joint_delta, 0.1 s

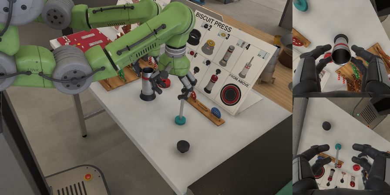R joints 0 -31 87 55 122 146 -11, 453 -197 194, 0 0 -100, -68 74 0, 52, tips 19 -34 133, 18 34 134, -18 34 133, -18 -34 133. L joints -23 -19 84 31 40 -119 32, 468 31 125, 0 0 -100, -85 53 0, 50, tips 18 33 147, 18 -33 146, -18 -32 147, -18 32 146. Torso joints 808. Base. Camera 116 -767 735, 30 70 -65, 92 -40 0

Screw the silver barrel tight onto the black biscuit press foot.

R500500501500500501500499t500500500i500500500m500500500r500500500 L500494514487493511748500i500500500m500500500r500500500 B500500500
